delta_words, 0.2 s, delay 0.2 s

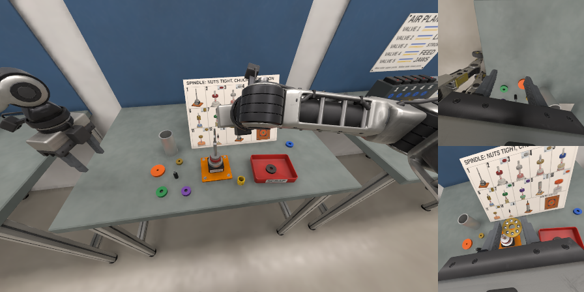R 41 255 357, -12 64 76, 99 0 15, 41. L -371 329 267, 0 100 0, 10 0 99, 58. Base. Head 0 46. Camera 509, 0 72 70, 100 0 0

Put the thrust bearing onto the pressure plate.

R left 52 down 3 ccw 3 close 13 L right 0 tipaway 0 E500500
